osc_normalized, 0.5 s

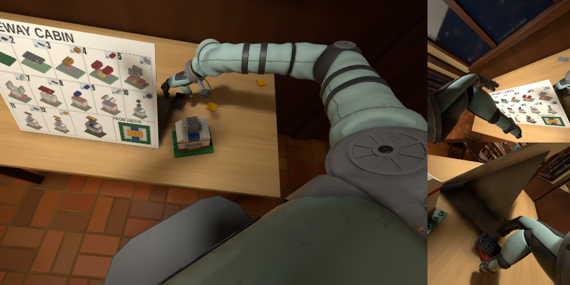R 541 -178 744, 0 0 -100, 62 79 0, 65, tips 13 -1 105, 17 77 105, 3 78 105. L 468 3 1178, 0 0 -100, -100 0 0, 81, tips 13 10 103, 18 -89 104, 3 -90 105. Base. Head -30 55. Camera 161 -37 1269, 31 -29 -91, -49 -87 11

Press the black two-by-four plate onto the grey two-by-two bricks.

[-0.004, 0.000, -0.072, 0.000, 0.000, 0.000, -0.13, 0.001, 0.044, -0.001, -0.001, -0.046, 0.002, 0.000, -0.023, 0.000, 0.000, 0.000, 0.000, 0.000, 0.000, 0.000, -1.00, 0.000, 0.000, 0.000, 0.000, 0.000, 0.000, 0.000, 0.000, 0.000, 0.000, 0.000, 0.000, 0.000, 0.000]
